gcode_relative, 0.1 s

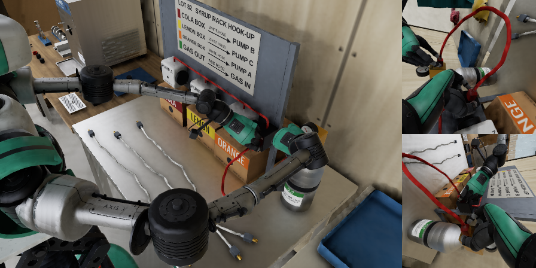R 643 -362 315, 64 1 -77, -1 100 0, 20, tips 15 23 124, 15 70 125, 6 44 69, -10 41 61, -22 40 56. L 642 -211 233, 62 -1 -78, 0 100 0, 20, tips 14 -23 124, 15 -72 125, 7 -44 69, -10 -41 61, -22 -40 55. Base. Camera 67 -696 944, 45 59 -67, 79 -61 -1

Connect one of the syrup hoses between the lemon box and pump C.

T1 G91 G1 X0.3 Y-0.1 Z0.6 A0.0 B0.0 C0.0 S19.5
T1 M100 (ring) 0.0 -0.6 1.1
T1 M100 (little) -0.8 0.9 -0.6
T2 G91 G1 X0.0 Y0.0 Z0.0 A0.0 B0.0 C0.0 S19.2
T2 M100 (ring) 0.0 0.6 1.0
